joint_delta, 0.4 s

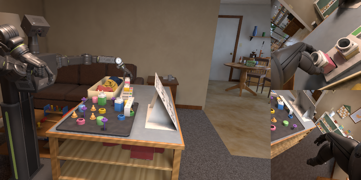R joints 30 127 -24 101 138 -59 -26, 384 -472 333, 0 0 -100, 96 29 0, 56, tips 13 5 105, 20 74 105, 5 74 105, -9 34 55, -18 33 50. L joints 91 67 -96 48 105 -51 -19, 580 603 116, 0 0 -100, -100 -9 0, 45, tips 12 -9 104, 20 -67 105, 5 -67 105, -8 -35 47, -18 -35 42. Torso joints 668. Base. Camera 839 -1154 521, -10 96 -27, 99 11 4

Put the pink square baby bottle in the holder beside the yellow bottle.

R500500500500500500500501t500500500i500500500r500500500l500500500 L500501499507496503507485t501478496i499512498m500511497r500500500l500500500 B500500500
